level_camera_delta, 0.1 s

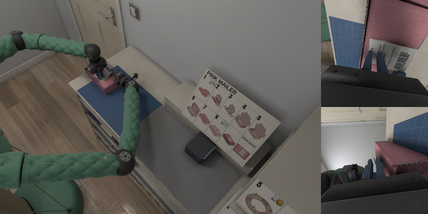R -299 1164 1057, -65 12 75, 21 98 2, 10. L -378 1178 1027, 0 100 0, 74 0 67, 14. Base. Camera 1253, 0 83 56, 100 0 0

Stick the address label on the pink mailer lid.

R513498487500500500500 L500501501500500500501 B500500500
